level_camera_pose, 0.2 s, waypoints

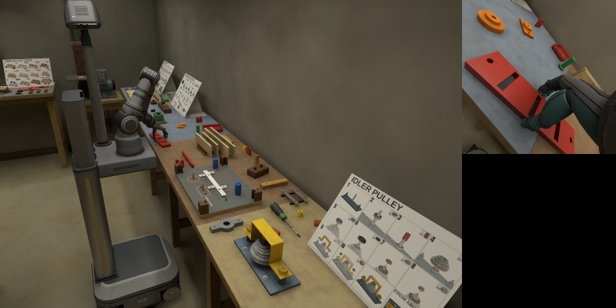R -440 750 1831, 0 100 0, 84 0 54, 51, tips 13 6 105, 18 69 105, 4 70 105. Base. Camera 765, 1 42 91, 100 -2 0
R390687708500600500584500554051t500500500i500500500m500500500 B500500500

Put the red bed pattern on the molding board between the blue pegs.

R390685708500600500584500554036t501517499i500490499m500493499
